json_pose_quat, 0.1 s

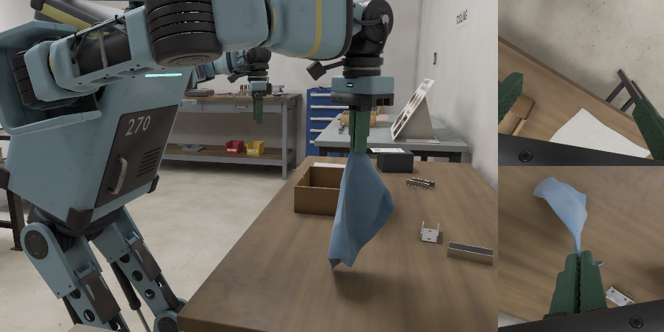R 603 -124 245, 0 0 -100, -67 74 0, 2. L 255 432 224, 0 0 -100, -36 93 0, 110. Base. Camera 633 -866 378, -29 93 -23, 95 30 -1
{"right": {"position": [0.603, -0.124, 0.245], "rotation": [0.001, -0.360, 0.933, 0.001], "gripper": 0.002}, "left": {"position": [0.255, 0.432, 0.224], "rotation": [0.001, -0.182, 0.983, 0.000], "gripper": 0.110}, "base": [0.000, 0.000, 0.000]}

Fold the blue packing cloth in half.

{"right": {"position": [0.607, -0.120, 0.256], "rotation": [0.001, -0.344, 0.939, 0.002], "gripper": 0.001}}
